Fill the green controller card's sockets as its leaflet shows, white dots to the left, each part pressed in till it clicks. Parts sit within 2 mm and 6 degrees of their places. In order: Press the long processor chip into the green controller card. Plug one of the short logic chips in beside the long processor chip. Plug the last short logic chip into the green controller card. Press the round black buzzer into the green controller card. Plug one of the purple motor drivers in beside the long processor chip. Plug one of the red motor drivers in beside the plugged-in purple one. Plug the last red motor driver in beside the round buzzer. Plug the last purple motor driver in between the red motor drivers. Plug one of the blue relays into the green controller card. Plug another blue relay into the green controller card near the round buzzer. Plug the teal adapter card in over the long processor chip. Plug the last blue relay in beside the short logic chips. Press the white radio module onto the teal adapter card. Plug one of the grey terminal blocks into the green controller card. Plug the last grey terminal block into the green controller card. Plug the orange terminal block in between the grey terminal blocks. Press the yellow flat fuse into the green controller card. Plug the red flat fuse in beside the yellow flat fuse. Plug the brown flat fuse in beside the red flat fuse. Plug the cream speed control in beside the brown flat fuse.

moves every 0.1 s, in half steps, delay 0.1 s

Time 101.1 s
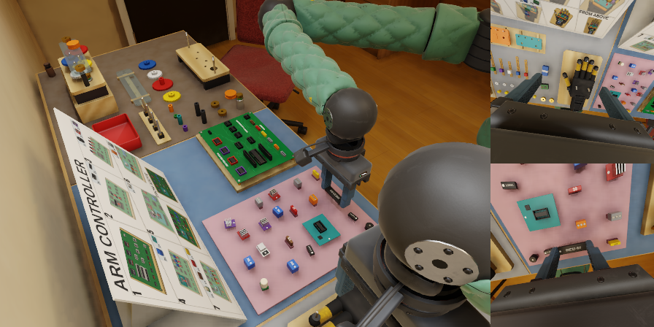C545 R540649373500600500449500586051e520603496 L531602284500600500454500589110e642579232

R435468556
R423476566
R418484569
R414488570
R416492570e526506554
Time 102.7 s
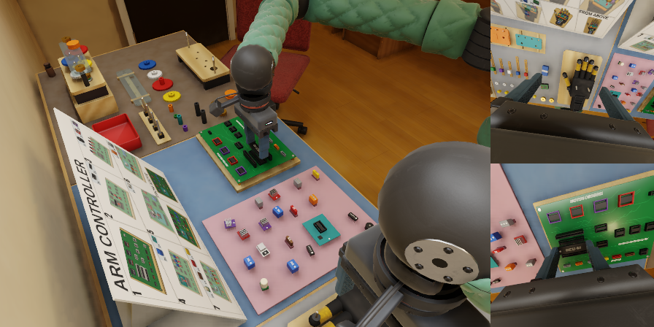C545 R499646406500600500450500586051e534603527 L530602284500600500454500589110e642578232

R502496498
R503496496
hold
R502496498
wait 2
R502506500
R502518500
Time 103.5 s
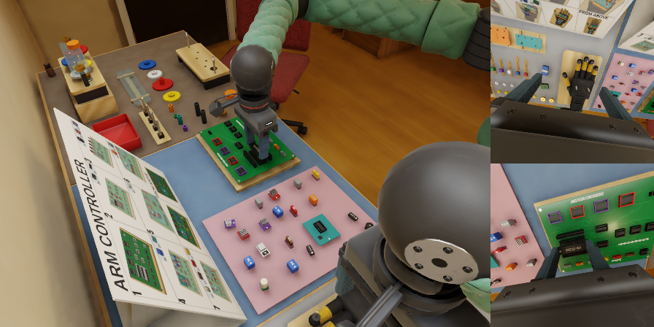C545 R499646406500600500450500586051e534603527 L531602284500600500454500589110e642578232

R504524501
R504520499
R504516499
R502512498
R502508498
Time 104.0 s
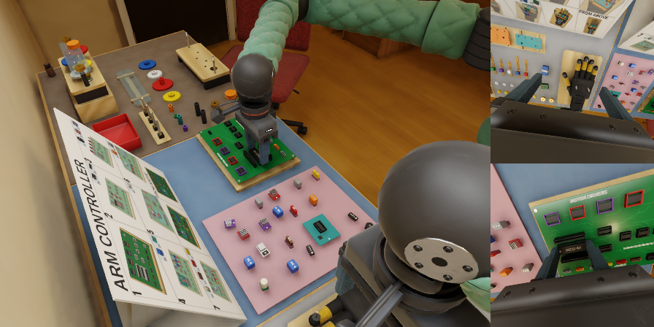C545 R499651406500600500450500586051e534605527 L531602284500600500454500589110e642578232

R502502498
hold
hold
hold
R502500498500500502514
R502500498500500500505
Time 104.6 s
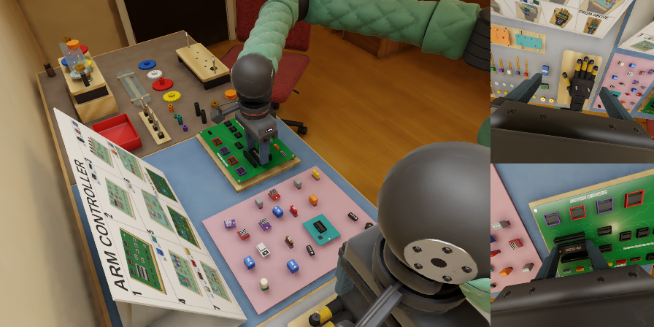C545 R499651406500600500450500586051e534605527 L530602284500600500454500589110e642578232

hold
hold
R504496501
hold
R502494500
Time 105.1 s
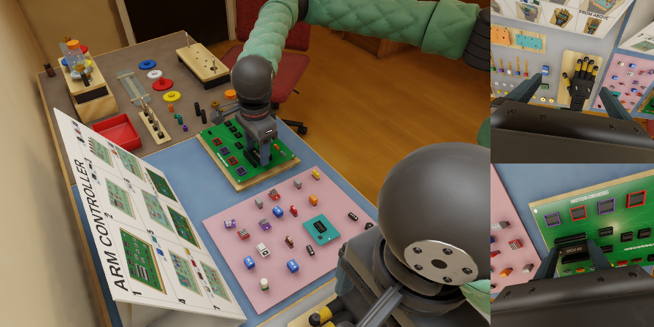C545 R500651406501600500450500586056e534605527 L531602284500600500454500589110e642578231

R502482498
R503472495
R512468474500494502500
R523472448500482500462e470486447
R535480417500466500500
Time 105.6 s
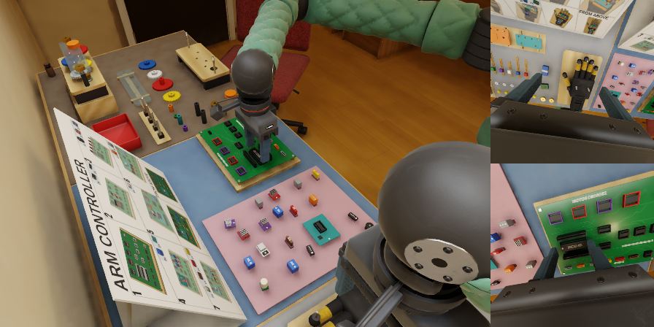C545 R501646403500600499447500585056e531603523 L531602284500600500454501589110e642578231

R541488400500452500500
R543494392500438500500
R543498392500428500500e455498391
R545500393500424502500
R547502389500422502500
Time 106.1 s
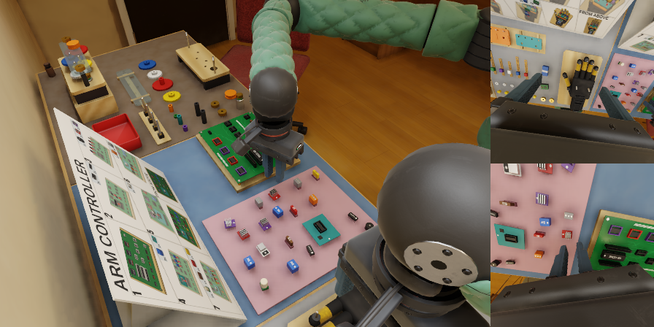C545 R509645380501600500415500553018e523602504 L530602284500600500454500589110e642578232

R548506387500422500500
R545510391500424500500e472512386
R539512400498432500500e479512394
R534514415498442500500e486512409 Le489510504
R525516438498458500500
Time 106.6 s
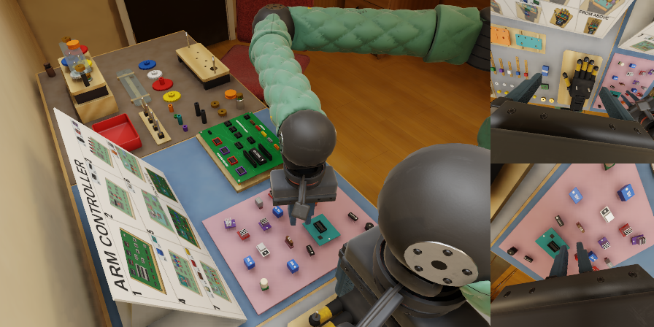C545 R520647352500600500401500489018e515603477 L530602283500600500454500589110e642578231

R516518460500474502500
R506504483500488502500
hold
hold
hold
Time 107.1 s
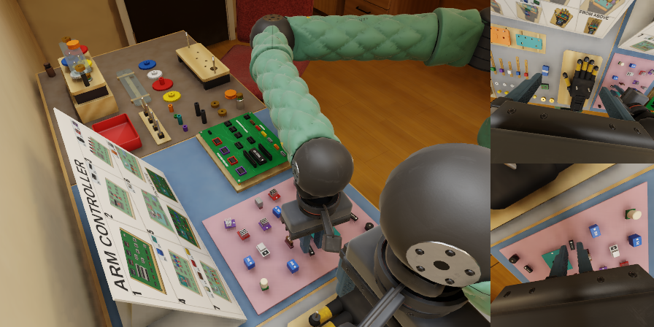C545 R523651342500600500406500467018e514604467 L531602283500600500454500589110e642578231

hold
hold
R502498502
R501498504
hold
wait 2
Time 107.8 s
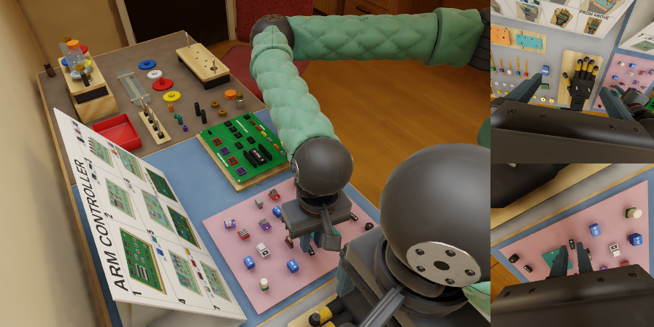C545 R523651343500600500406500467018e514604467 L531602283500600500454500589110e642578231

R500504500
R502512500
R502516502
R502516502
R500510502
hold
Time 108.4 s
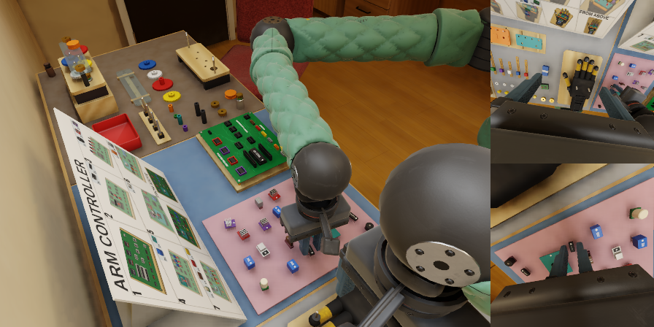C545 R523655343500600500406500467018e514607468 L531602283500600500454500589110e642578231

hold
R502496500500502500482
hold
hold
hold
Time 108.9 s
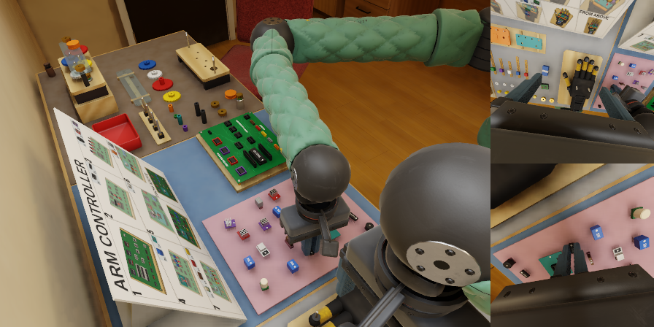C545 R523655343500600500405500468008e514607468 L531602283500600500454500589110e642578231

R502496500
R502484500
R499470504
R491462523500498500500
R480464545e504488540
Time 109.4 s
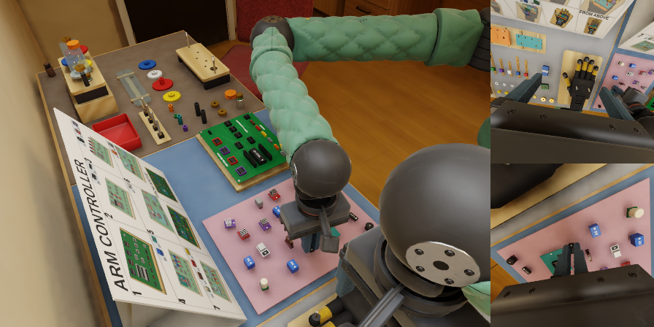C545 R523651343500600500405500468008e514605468 L531602283500600500454500589110e642578231

R469468571500498500500e508490561
R460474586500496500500e512496578 Le489510504
R457480597500494500500e517504587
R457484597500492500500e519510584
R456482595500492500500e522500580
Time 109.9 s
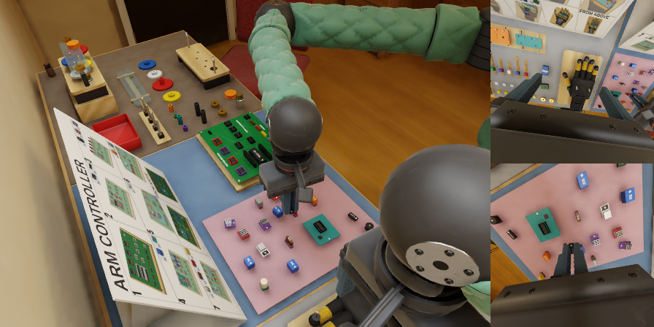C545 R513645363500600500407500464008e517603486 L531602284500600500454500589110e642579231

R457490597500492498500e525506579
R457492597500492500500e527510577
R455490597500492500500e528506571
R456496595502492500500e529506567
R454498595502492500500e530508563
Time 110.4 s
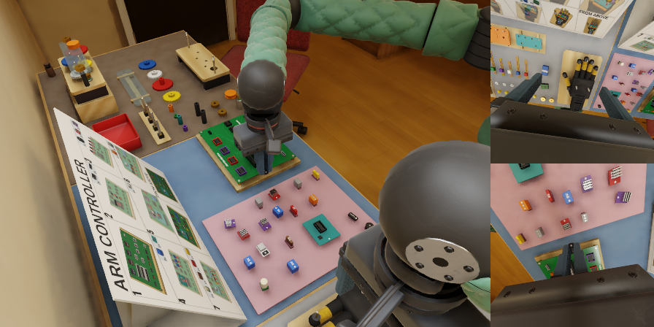C545 R501643388501600499410500457008e525603509 L531602284500600500454500589110e642578231

R456500595502492500500e532510564
R458504593500492500500e534508562
R462508584500494500500
R467508569500496502500
R478510548502496502500
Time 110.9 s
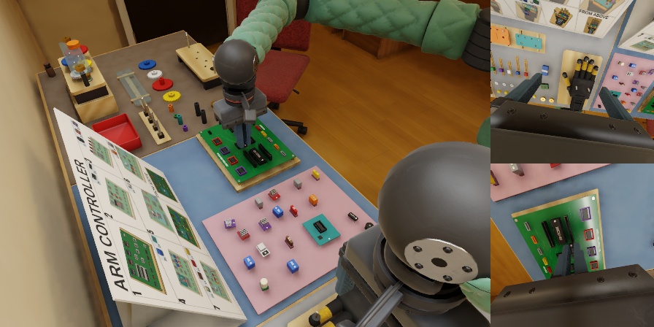C545 R489645414500600499413500451008e536605530 L531602284500600500454500589110e642579232

R490514531
R495508513
R499500504500500500500
hold
hold
hold
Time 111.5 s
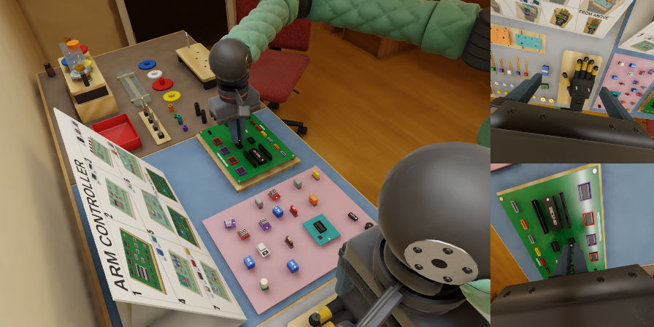C545 R487647418500600500413500450008e538606533 L530602284500600500454500589110e642579231

hold
R505494497
hold
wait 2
R502502500
R500508500
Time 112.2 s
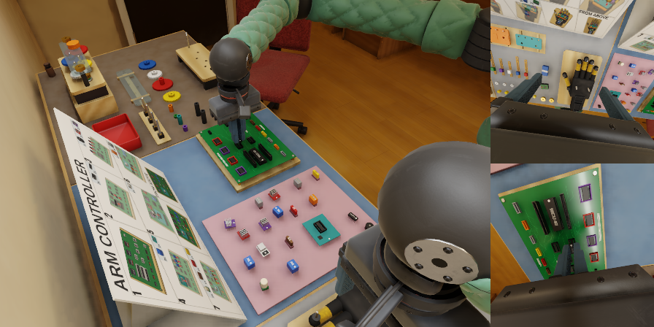C545 R487647418500600500413500450008e537606533 L531602284500600500454500589110e642579232

R500514500
R502516500
R504518499
R502518498
R502510498
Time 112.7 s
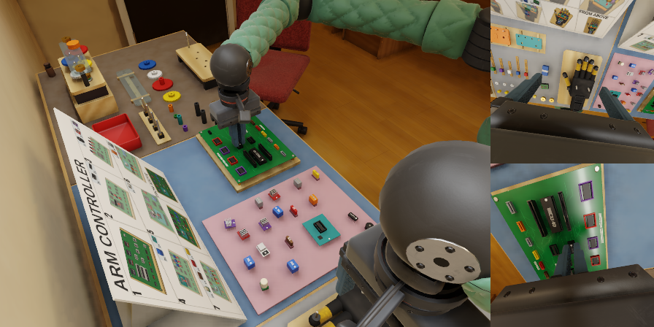C545 R487651418500600500413500450008e538607533 L531602284500600500454500589110e641579232

R502500500
R502498500
hold
hold
R502498498500502500514
R502498498500502500505
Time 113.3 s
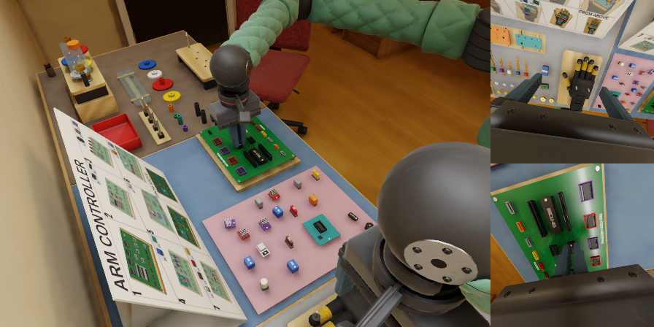C545 R487651418500600500413500450008e538607533 L531602284500600500454500589110e641579232

hold
hold
hold
hold
R502494500
R502486500
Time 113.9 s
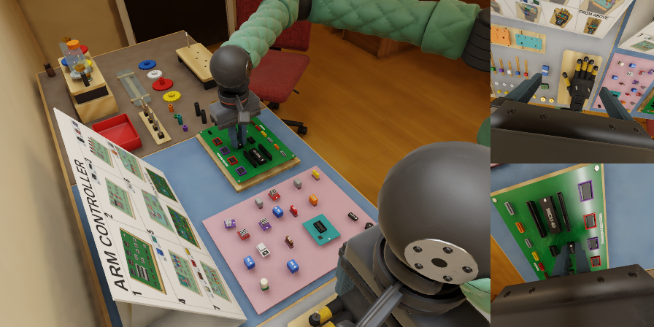C545 R487651418501600500413500451013e538607533 L531602284500600500454500589110e642579231

R505478497
R518474483500498500500e488490481
R535476468500498500507
R555480452
R570486439500498500500
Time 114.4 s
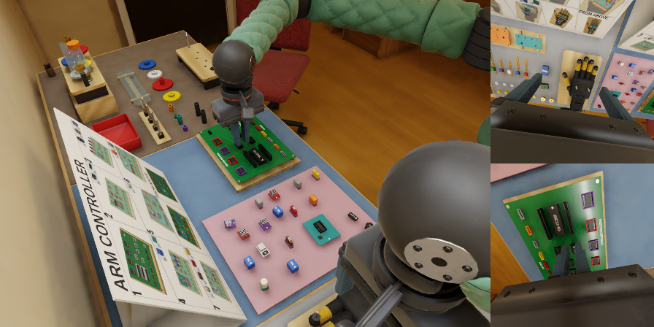C545 R492646414501600500413500450014e536605530 L531602284500600500454500589110e642579231

R580488429500494500500
R580492429500494500500e468496446 Le489504506
R582494427500494500500e467494442
R580496431500494500500e467498440
R582498429500494500500e466502430
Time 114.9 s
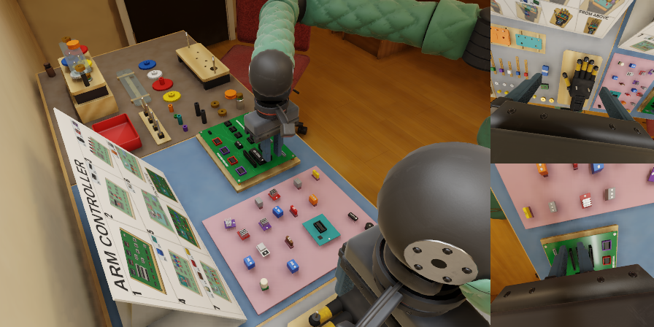C545 R509645397500600500415500447020e530604521 L530602284500600500454500589110e642578232

R582500427500494500500e466502430
R583502425500494500500e465502421
R580502427500494500500
R580506427500494498500
R576508428498494498500
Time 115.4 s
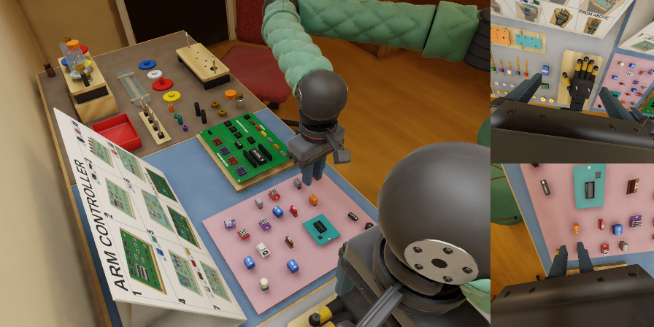C545 R530646378500600500418500442020e522603503 L531602284500600500454500589110e642579232

R571510435
R560510449500496500500e481504433
R545512462
R528510475
R513508488
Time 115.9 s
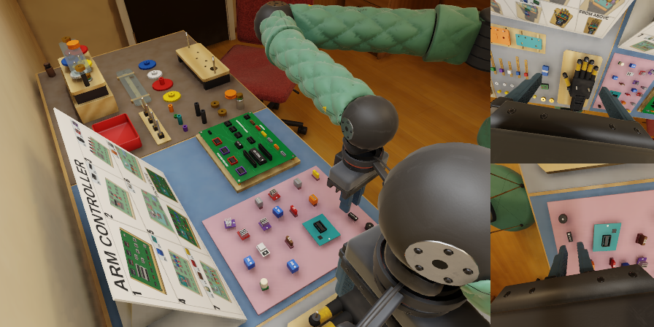C545 R547649363500600500421500439020e516604483 L531602283500600500454500589110e642578232

hold
hold
hold
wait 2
R502498502
hold
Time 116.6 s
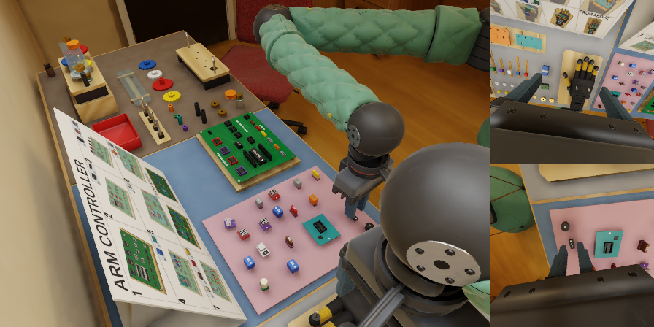C545 R548650362500600500421500439020e516604482 L531602283500600500454500589110e642578232

hold
hold
R502506500
R504514501
R504518501
R502516500
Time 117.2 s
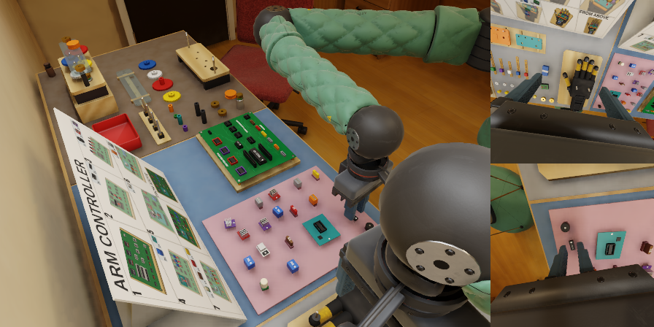C545 R548653362500600500421500439020e516605483 L531602283500600500454500589110e642578232

R502510500
hold
R502498500
R502498500500500500480
hold
hold
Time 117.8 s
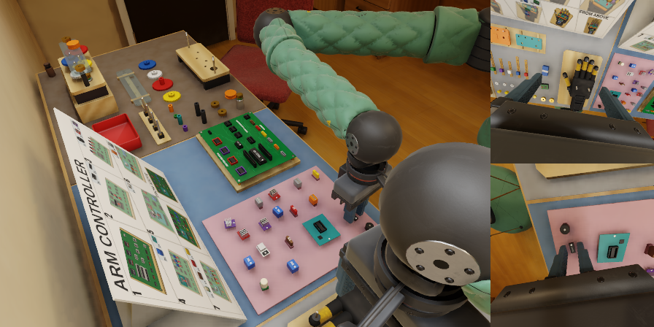C545 R548655362501600500421501439020e516607483 L531602283500600500454500589110e642578232

hold
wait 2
R502490500
R502474500
R492464511
R475462532
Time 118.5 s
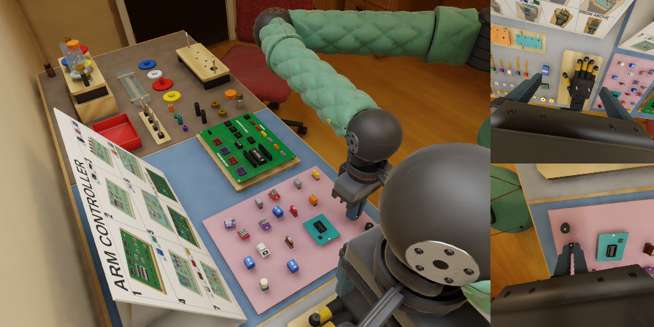C545 R548652362500600500421500439008e516605483 L531602283500600500454500589110e642578232

R456466554500502500500
R438470575e523490584
R429478585500504500500
R425482587500506500500
R425486585500506502500
